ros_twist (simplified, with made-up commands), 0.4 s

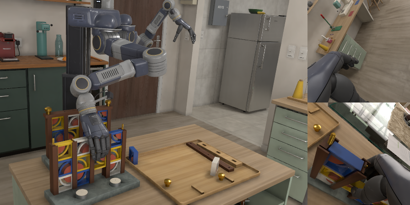R 162 -613 125, -3 6 -100, 70 -71 -6, 15, tips 15 34 125, 23 64 124, 4 64 122, -13 79 122, -26 87 109. L 430 383 444, 0 0 -100, -100 0 0, 96, tips 15 12 123, 21 -106 124, 4 -106 125, -13 -107 122, -28 -104 102. Base. Camera 402 -1561 604, -6 96 -28, 99 9 7

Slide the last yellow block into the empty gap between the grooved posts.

right_twist: {linear: {x: 0.000, y: 0.000, z: 0.000}, angular: {x: 0.00, y: 0.00, z: 0.00}}
right_gripper: {position: 0.020}
right_thumb: {thumb_x: 0.000, thumb_y: -0.040, thumb_z: 0.010}
right_index: {index_x: 0.002, index_y: 0.025, index_z: 0.005}
right_middle: {middle_x: 0.001, middle_y: 0.022, middle_z: 0.005}
right_ring: {ring_x: 0.000, ring_y: 0.011, ring_z: 0.000}
right_little: {little_x: 0.000, little_y: 0.007, little_z: -0.001}
left_twist: {linear: {x: 0.000, y: 0.000, z: 0.000}, angular: {x: 0.00, y: 0.00, z: 0.00}}
left_gripper: {position: 0.096}
left_thumb: {thumb_x: 0.000, thumb_y: 0.000, thumb_z: 0.000}
left_index: {index_x: 0.000, index_y: 0.000, index_z: 0.000}
left_middle: {middle_x: 0.000, middle_y: 0.000, middle_z: 0.000}
left_ring: {ring_x: 0.000, ring_y: 0.000, ring_z: 0.000}
left_little: {little_x: 0.000, little_y: 0.000, little_z: 0.000}
cmd_vel: {linear: {x: 0.000, y: 0.000}, angular: {z: 0.000}}
